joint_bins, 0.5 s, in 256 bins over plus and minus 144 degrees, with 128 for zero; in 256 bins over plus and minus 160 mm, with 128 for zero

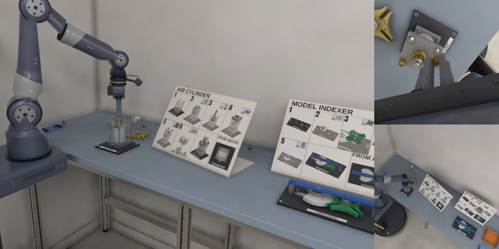R joints 31 15 101 0 64 -164, 364 -179 166, -1 0 -100, -73 -69 0, 12. Torso joints 501. Base. Camera -584 -1074 523, 82 48 -30, 52 -85 5

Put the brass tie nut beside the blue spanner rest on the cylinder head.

128 129 128 128 128 127 0 128 128 128 128
